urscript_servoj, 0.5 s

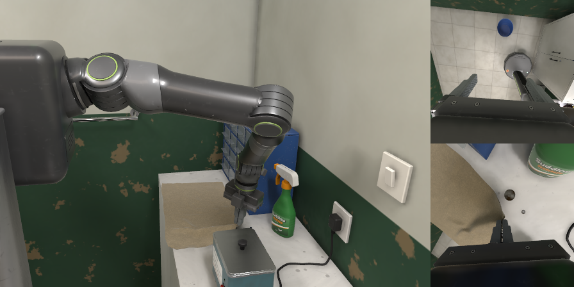R joints -48 76 98 81 -37 38, 199 -585 970, 17 6 -98, -71 -69 -16, 2. L joints 7 145 135 -41 60 -151, 310 319 1371, 0 0 -100, 0 -100 0, 110. Torso joints 921. Camera -749 -281 1576, 92 -22 -34, -22 -98 3
servoj([-0.8315, 1.3323, 1.7168, 1.4131, -0.6371, 0.6558]) # right
rq_move(251) # right
servoj([0.1160, 2.5327, 2.3490, -0.7091, 1.0558, -2.6351]) # left
rq_move(0) # left
set_torso([0.921])

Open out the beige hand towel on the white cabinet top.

servoj([-0.7061, 1.1301, 1.6726, 1.0141, -0.8274, 0.7805]) # right
rq_move(213) # right
servoj([0.1130, 2.5347, 2.3479, -0.7088, 1.0536, -2.6366]) # left
